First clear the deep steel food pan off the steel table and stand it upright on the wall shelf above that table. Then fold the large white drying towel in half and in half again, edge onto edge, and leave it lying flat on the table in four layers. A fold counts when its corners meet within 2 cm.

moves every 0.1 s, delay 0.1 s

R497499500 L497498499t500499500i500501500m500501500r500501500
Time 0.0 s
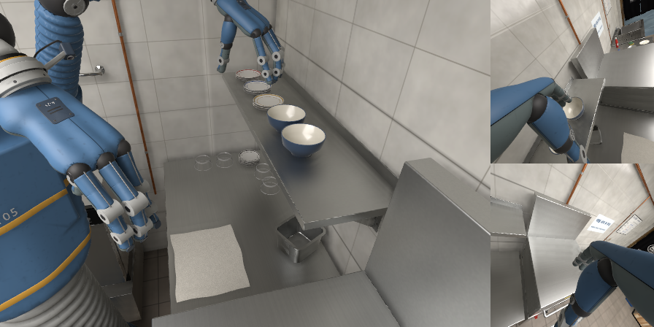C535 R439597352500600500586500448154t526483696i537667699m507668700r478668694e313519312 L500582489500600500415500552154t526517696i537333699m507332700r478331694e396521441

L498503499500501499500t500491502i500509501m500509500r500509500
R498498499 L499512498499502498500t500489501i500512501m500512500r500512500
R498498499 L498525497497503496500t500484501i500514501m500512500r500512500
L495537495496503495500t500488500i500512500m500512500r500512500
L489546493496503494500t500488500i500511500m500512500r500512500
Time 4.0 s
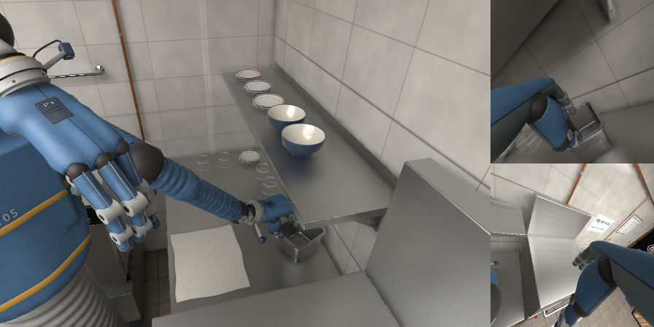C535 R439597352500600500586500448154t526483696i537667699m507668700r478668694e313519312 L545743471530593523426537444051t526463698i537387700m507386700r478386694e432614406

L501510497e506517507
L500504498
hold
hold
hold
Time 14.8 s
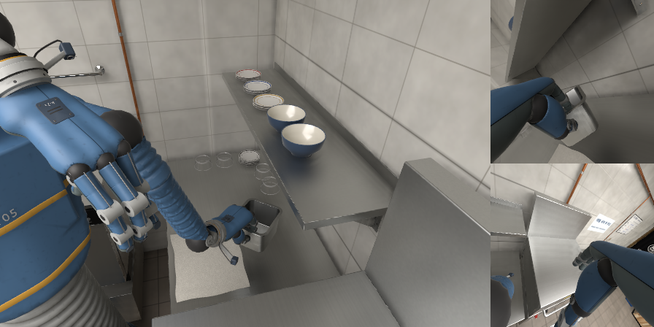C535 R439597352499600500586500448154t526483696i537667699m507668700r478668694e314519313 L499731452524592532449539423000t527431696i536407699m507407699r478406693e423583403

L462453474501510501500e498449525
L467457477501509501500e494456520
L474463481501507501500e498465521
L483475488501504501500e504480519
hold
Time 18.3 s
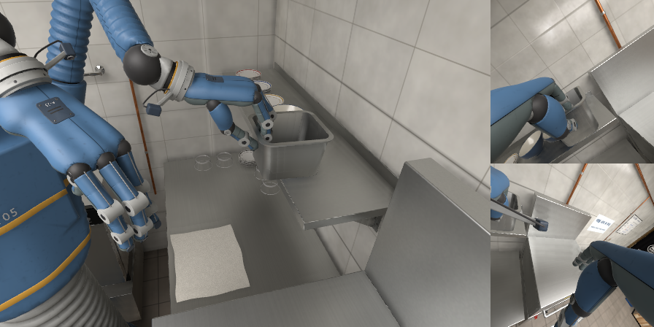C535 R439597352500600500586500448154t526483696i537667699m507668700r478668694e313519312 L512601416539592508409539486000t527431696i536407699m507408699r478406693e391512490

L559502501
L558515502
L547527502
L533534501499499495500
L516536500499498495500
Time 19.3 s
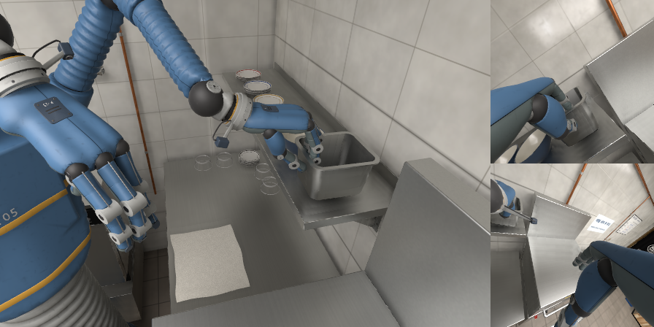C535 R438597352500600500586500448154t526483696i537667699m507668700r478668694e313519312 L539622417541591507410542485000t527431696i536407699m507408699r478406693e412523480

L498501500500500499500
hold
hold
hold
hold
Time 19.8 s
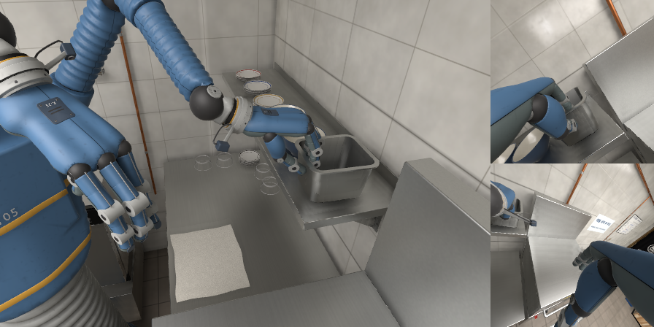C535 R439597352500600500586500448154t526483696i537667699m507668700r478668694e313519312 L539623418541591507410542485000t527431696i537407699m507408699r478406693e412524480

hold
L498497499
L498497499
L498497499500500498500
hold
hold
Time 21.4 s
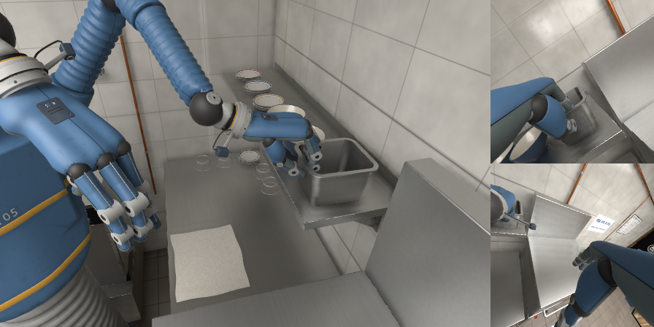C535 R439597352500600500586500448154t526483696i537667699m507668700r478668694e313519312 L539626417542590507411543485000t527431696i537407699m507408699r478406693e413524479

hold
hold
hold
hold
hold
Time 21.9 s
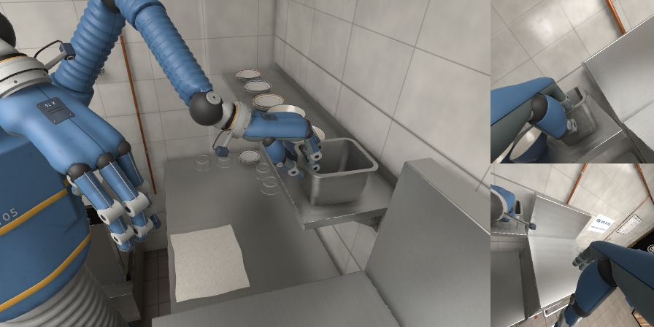C535 R439597352500600500586500448154t526483696i537667699m507668700r478668694e313519312 L539626417542591507411543485000t527431696i537407699m507408699r478406693e413524479

L497498499500500500500t500490496i500507497m500504498
Lt500498500i500501500m500501500r500501500
Lt500501500i500499500m500499500r500499500
L498498500t500503500i500498500m500497500r500497500
Lt500504500i500497500m500496500r500495500
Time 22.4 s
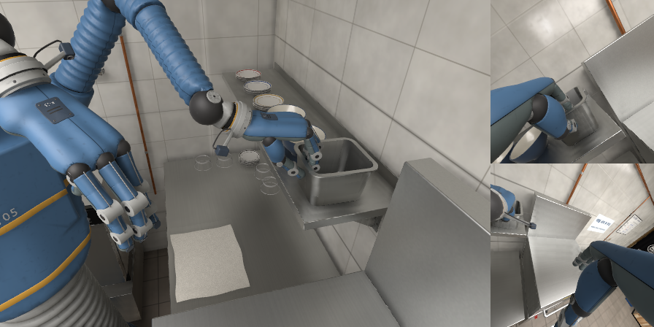C535 R439597352500600500586500448154t526483696i537667699m507668700r478668694e313519312 L539626417541591507411542485001t527433696i537405699m507406699r478405693e413524479

Lt500510500i500494500m500494500r500493500
Lt500522501i500485500m500486500r500486501
Lt500526502i500481501m500484500r500482501
Li500487500r500488501
Li500496500r500496500
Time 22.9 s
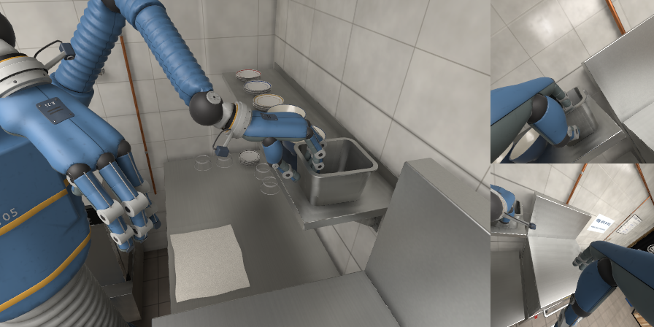C535 R439597352500600500586500448154t526483696i537667699m507668700r478668694e313519312 L539626417542591507411542485043t527457698i537387700m507390699r478387694e413524479

Lt500504500
hold
hold
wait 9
L497496499
L497490499
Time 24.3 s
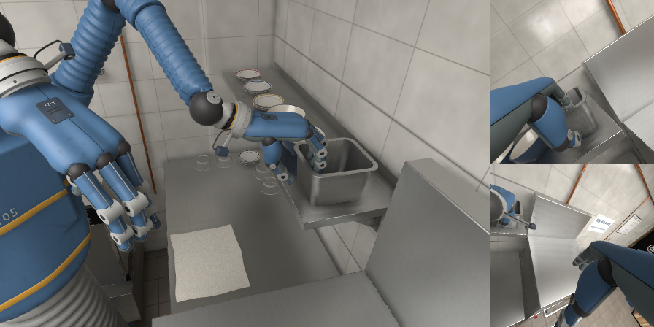C535 R439597352500600500586500448154t526483696i537667699m507668700r478668694e313519312 L539626417542591507411542485051t526464698i537387699m507387699r478386694e413524479

L496482499
L495473499
L494465499
L494457499
L494454500
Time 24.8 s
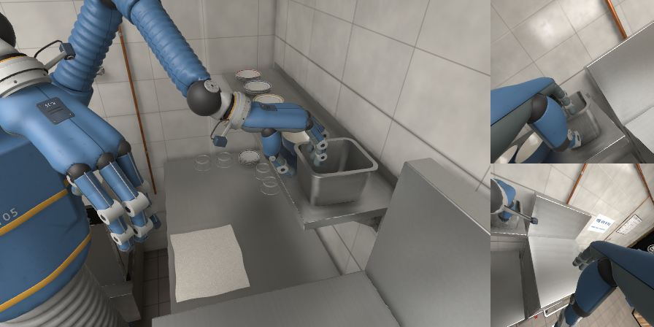C535 R439597352500600500586500448154t526483696i537667699m507668700r478668694e313519312 L538616417542591507411542485051t526464698i537387699m507387699r478386694e408521482

L495459500
L497469500
L498484499
hold
hold
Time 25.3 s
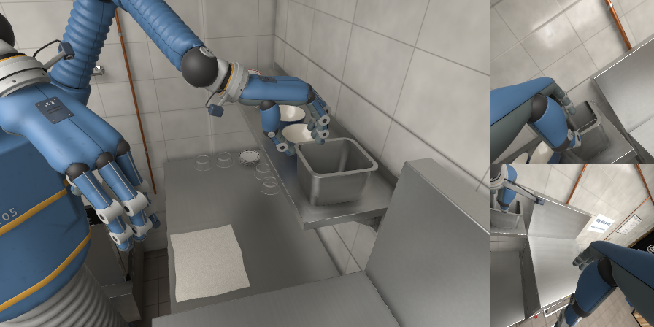C535 R439597352500600500586500448154t526483696i537667699m507668700r478668694e313519312 L537602417541591507410542485051t526464698i537387699m507387699r478386694e405519484

hold
hold
hold
hold
L497498500
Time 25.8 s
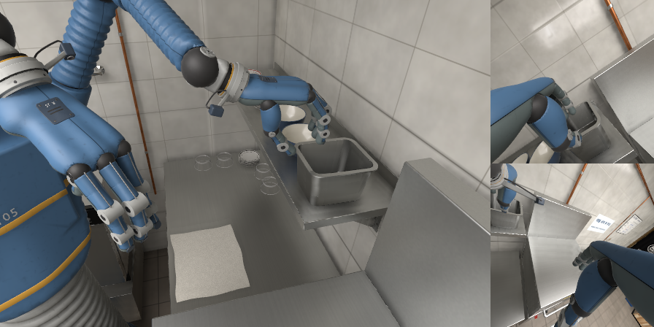C535 R439597352500600500586500448154t526483696i537667699m507668700r478668694e313519312 L537602417542591507411542485051t526464698i537387699m507387699r478386694e404518484

hold
L498498500
hold
hold
hold
hold
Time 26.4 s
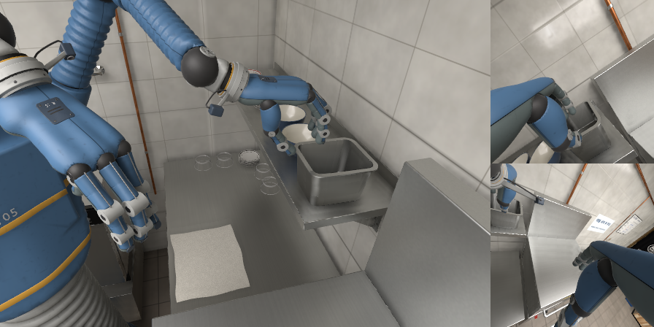C535 R439597352500600500586500448154t526483696i537667699m507668700r478668694e313519312 L537602417542591507411542485051t526464698i537387699m507387699r478386694e404518484

Ri497500500m500480499r500493501
Ri494500499m500438484r500457498
Ri491500499m502412447r502407463
Ri493500499m504429426r503409423
Rm503467441r501450423
Rr501488457
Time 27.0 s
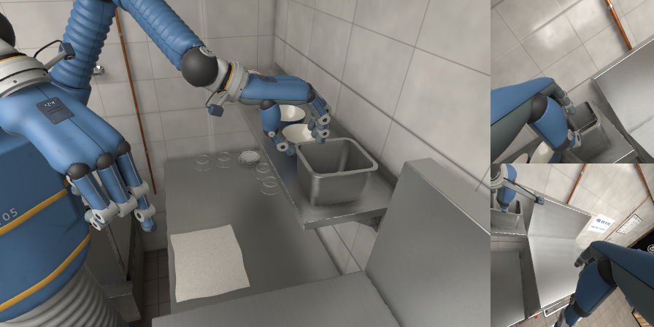C535 R439597352500600500586500448111t526483696i528667698m510573636r480567637e313519312 L537602417542591507411542485051t526464698i537387699m507387699r478386694e404519484

Rm500499492r502498488
Rr501499493
Rm500500499
Lt500505501i500493502m501504498r500501500
Lt500520503i497480503m501525481r500514495
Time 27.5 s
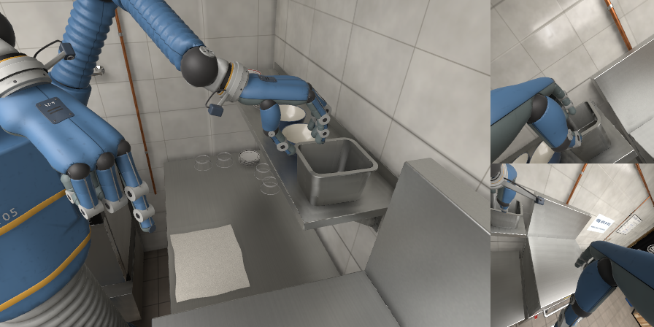C535 R439597352500600500586500448110t526482696i527666697m510570620r482564607e313519312 L537602417542591507411542485051t526464698i537386699m507387699r478386694e404518484

Lt500538502i493462502m502538455r502541467
Lt500542499i491462498m503536439r503548434
Lt501529497i493469495m502517445r503530427
Lt500518496m502504467r502509455
Lm501502489r501499479
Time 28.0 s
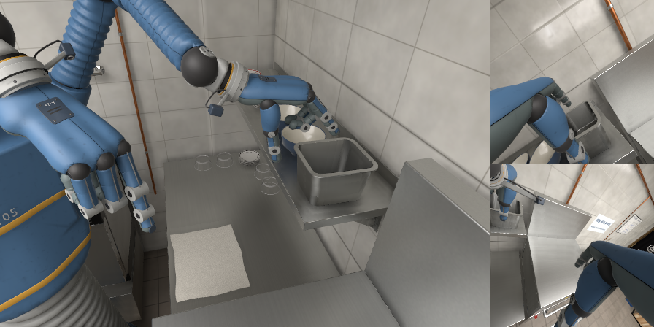C535 R439597352500600500586500448110t526482696i527666697m510570620r482564607e313519312 L537602417542591507411542485102t527511698i527338699m510430628r481436619e404518484

Lm500500495r500499492
hold
R498500500t500505501i499487502 L496500500t500495501i499504500r500500498
R497506502501498500500t500511502i499480502 L491505503500499499500t500489502i499510500
R497513505502495499500t500511501i500483501 L483511506t500487501
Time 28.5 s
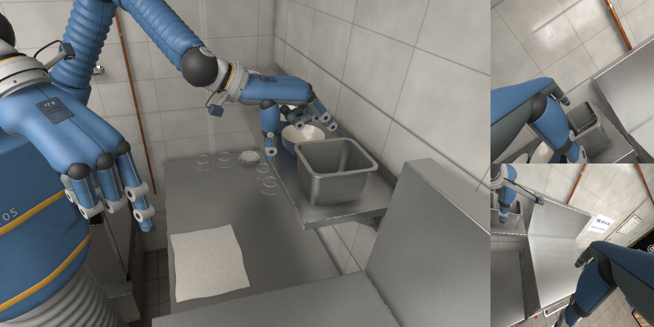C535 R439597352500600500586500449104t527485697i527658699m510570620r482564607e314519312 L537602417542591507411542485101t526514697i526345701m510430619r482435607e404518484

R497523509504491499500t500513500i500487500 L471517509500498498500t500487500i500504498
R497531512506489499500t500510500i500487500 L460520509501498498500t500489500i500507499
R497539515507487499500t500512500i500486500 L448517507501497499500t500488500i500511500
R498543516507486498500t500513500i500487500 L442515503501496501500t500488500i500512500
R499546517507485498500t500512500i500487498 L439515500500495503500t500489500i500512500
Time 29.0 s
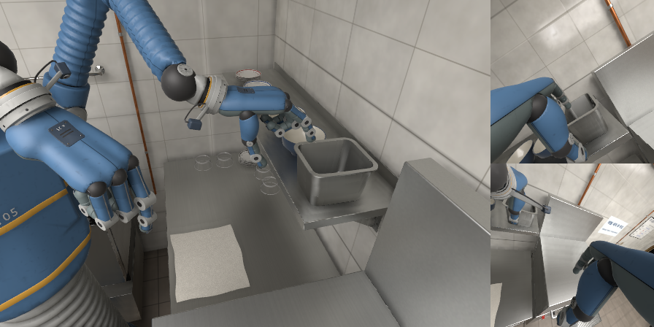C535 R439611358500600507593502463071t527505698i527633699m510570620r482564607e316526302 L521611421545589508413546482073t527494698i526359700m510430619r482435607e395513485

R500546518507485498500t500511500i501488492e519526477 L443522499500495504500t500490500i500512500
R501546518507486498500t500511500i503488484e520526479 L453534501500496506500t500490500i500512500
R501547518506486497500t500511500i504488482e520528479 L465546505500497507500t500490500i501512492
R501548517506487497500t500510497i503491488e521531478 L477555510500497508500t500491497i502512485
R501548516506486497500t501510491i501497495e521533478 L484559513500497507500t501491492i504512480
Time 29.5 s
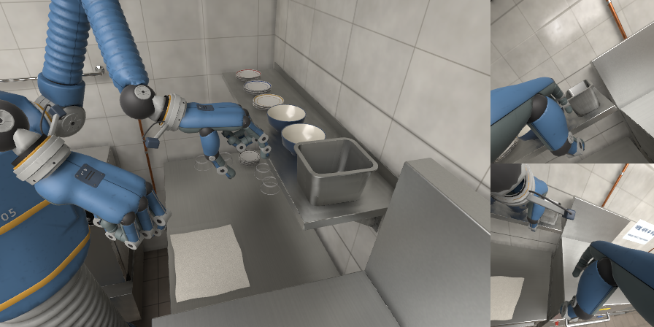C535 R439633367500599515599502487042t527523698i530612681m510570620r482564607e324537293 L499625421541591509412542477047t527477698i527380695m510430619r482435607e393512481

R501547515506486497500t502511485i500498499 L488559516499498507500t502491486i503509487
R499547513506487497500t502510481 L489558517499499506500i501503494
R498547513505487497500t501509490 L489557519499499505500t500499497i501502499e539523496
R498547513505487496500t500502502i501494498m500500497r500501497 L489556520499499505500t500496495i500502500
R498548513504488496500t500497504i500499500m500500499r500500499 L489556521499499504500t501494491
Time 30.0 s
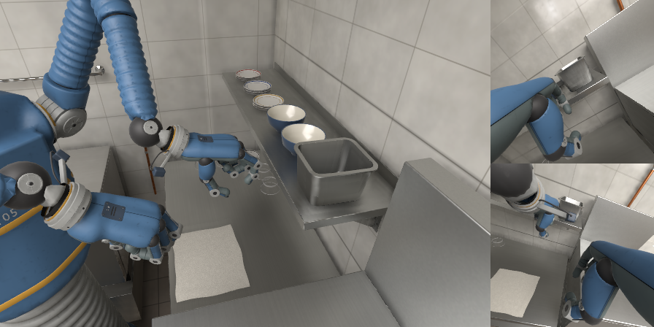C535 R441655374499597523600499509024t529539679i531609678m510570620r482564607e333551285 L494654429533594508410534474032t528467686i531390679m510430619r482435607e407520479

R498549513504489496500t500501495i500501500m500500501 L489556522499499504500
R498549513503489497500t500504493m500500502r500500502 L488556523499499504500t501497495
R497549513503490497500t500502497i500499500m500500501r500500501 L487554524499499504500t500497499e540534502
R497548514502491496500t501505500i501493498m500500496r500501497e524546493 L484553525499500504500
R496547515501492496500t501501499i499500500m500500499r499500500e522550492 L482553526499500504500t500501502i500502499
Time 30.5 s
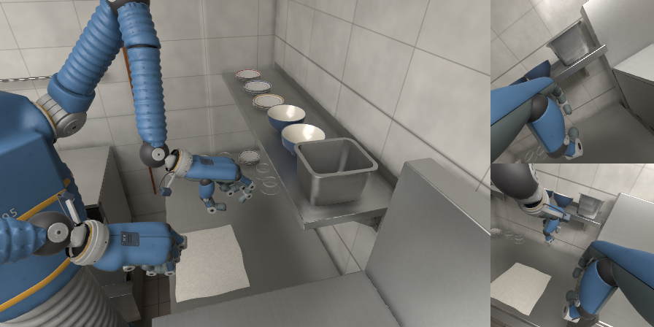C535 R441678381499596527596493528023t529540677i531607678m511570620r482565607e343568282 L489681439527596507408528472023t529460676i531392679m510430619r482435607e424534480

R495547517501493496500t500501499i499502501m500500501r500500501e522554493 L481552527499500504500t500499500i500500499
R495547518500494497500i499504501e521556495 L479551527499499504500
R495546520500496497500 L478550527499499503500i500499500
R495546521499497497500 L475550528500500504500
R494545523499497497500 L474548529500500504500
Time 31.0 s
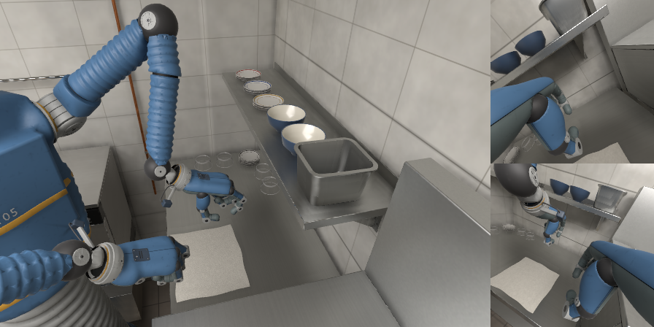C535 R439700389500596527592490538021t529542676i531608678m511570620r482565607e352592279 L481706452522597505407523472022t529459676i531392678m510430619r482435607e439552483

R494544523498498497500e516556506 L472546529499500504500
R494544524e515556509 L469545529499500503500
R495544525498500498500 L467544530499500503500
R495544525498501498500e515554518 L466543529499500503500
R495543526497501498500e514552520 L465542529499500503500
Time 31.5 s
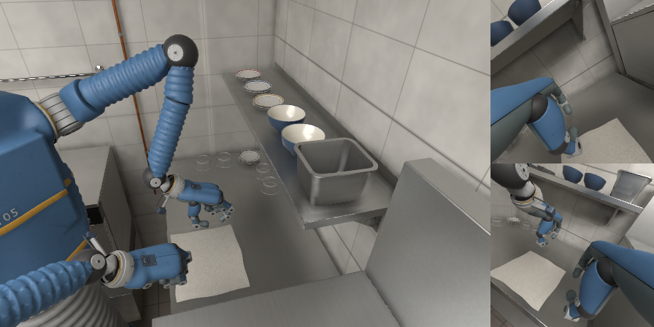C535 R438722400501597523591489541022t529542676i531608678m511570620r482565607e359615284 L467729465517598504406518472022t529458676i531392678m510430619r482435607e450574489

R495543526497502498500e512550521 L462541529500500504500
R495543526497502498500e512548525 L460539529500500504500
R495543526496503498500e511548528 L459536529499500504500
R495543526496504498500e511546532 L457535529499500504500
R495543527496504499500e510544534 L456534529499501503500
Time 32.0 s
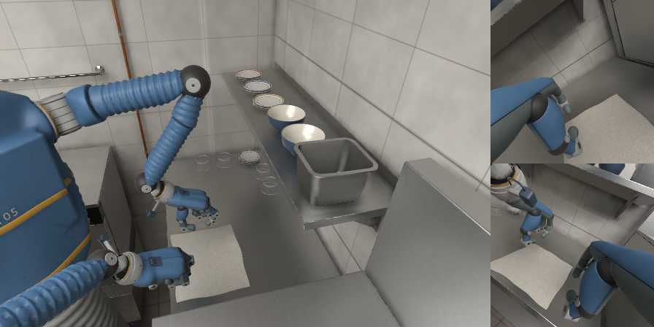C535 R436742412503598518592490539022t529542676i531608678m511570620r482565607e364637296 L450748479513599503405513473022t529458676i531392678m510430619r482435607e456599495

R496543526495505499500e509542537 L455533528500501503500
R496544524494506499500e508541540 L454532527500501504500
R496544523494507499500e507540543 L453532525499501504500
R497543520493509499500e505538544 L454531524499502504500
R498541516493509499500e503535543 L458531521499502503500
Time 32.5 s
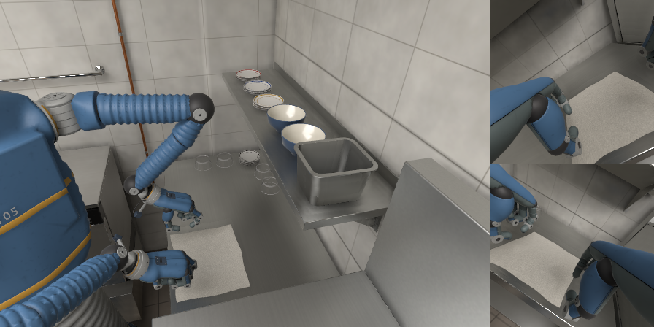C535 R435763423504600509595493531022t529542676i531608678m511570620r482565607e367655313 L429764492509600502404509475022t529458676i531392678m510430619r482435607e455626500

R498536510494508499500e501529536 L470531514500502503500
R498530504496505499500e498523526 L482531508
R499522500498503499500 L492526502500501502500
R499516499 L496519499
R499509499 L498510498
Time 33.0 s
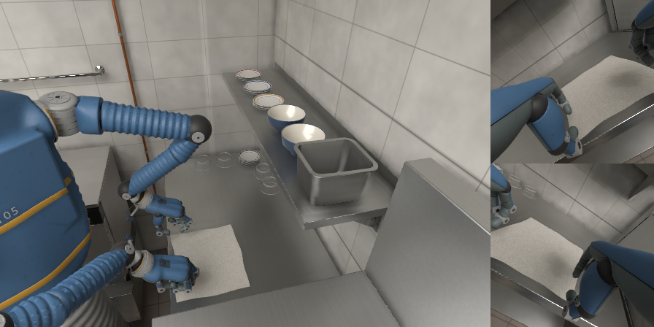C535 R435778427504600501597496523022t529542676i531608678m511570620r482565607e367664324 L418778497506600501403507477022t529458676i531392678m510430619r482435607e452642500

hold
L498498500500500501500
hold
L499498500
L499499500
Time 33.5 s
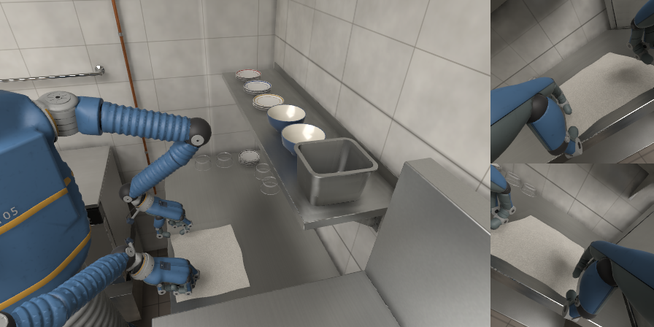C535 R435780427505600501597495523022t529542676i531608678m511570620r482565607e366665324 L418780497505600501403505477022t529458676i531392678m510430619r482435607e452642500

hold
R498497499 L499499500
L500500499
R498497499
L500499499
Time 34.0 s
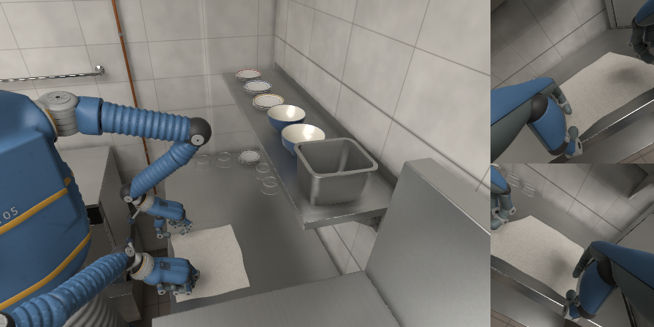C535 R435780427505600501597495523022t529542676i531608678m511570620r482565607e366665324 L419781497505600501403505477022t529458676i531392678m510430619r482435607e452642500

hold
R498498500
hold
R498500500 L498500500
R498504500 L497504499
R497509500 L497509499
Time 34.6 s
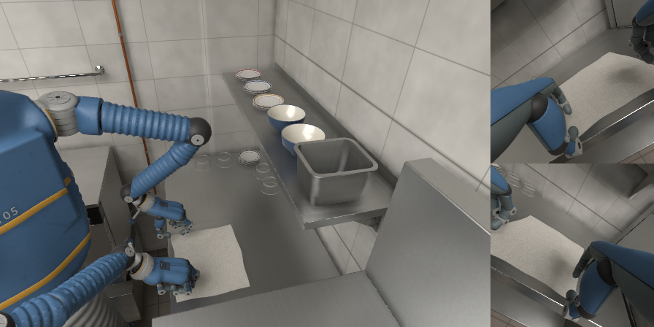C535 R434781427505600501597495523022t529542676i531608678m511570620r482565607e366665324 L419781497505600501403505477022t529458676i531392678m510430619r482435607e452643500

R497513501 L496514498
R498515501500499499500 L496515498
R497513501e496511507 L496513498
R497509500e497509505 L497508499500499500500
Re498506504 L497503499
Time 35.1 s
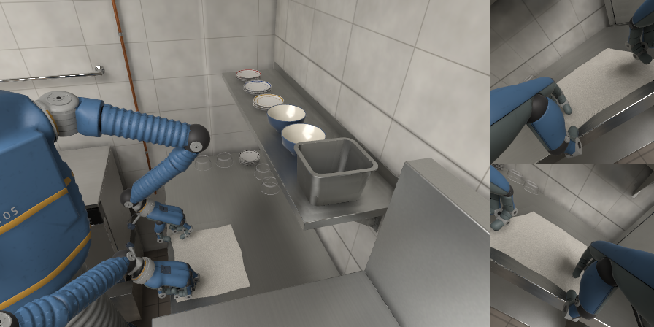C535 R434787427505600501597495524022t529542676i531608678m511570620r482565607e365669326 L418788496505600501403506477022t529458676i531392678m510430619r482435607e451649498

L498500499
hold
R499499500
hold
hold
R498500500 L499500500
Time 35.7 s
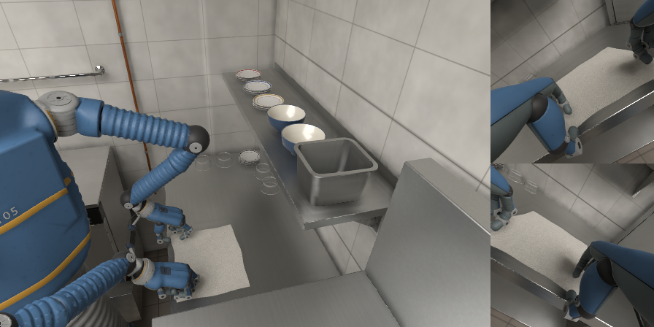C535 R434788427505600501597495524022t529542676i531608678m511570620r482565607e364670326 L418789496505600501403505476022t529458676i531392678m510430619r482435607e450649498

R498501500
R498502500 L499501499
R499502500 L498501499
R499502500 L498502499
R499502499 L498501500
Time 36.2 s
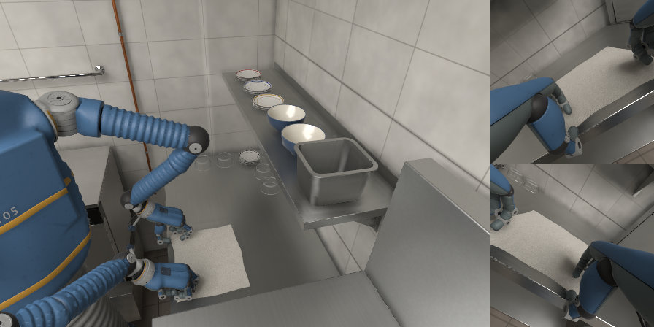C535 R434789427505600501597495524022t529542676i531608678m511570620r482565607e364670327 L418790496505600501403505476022t529458676i531392678m510430619r482435607e450650497

R499502500 L499501500
R499502500
L499501500
Rt501500500
hold
Li500500501
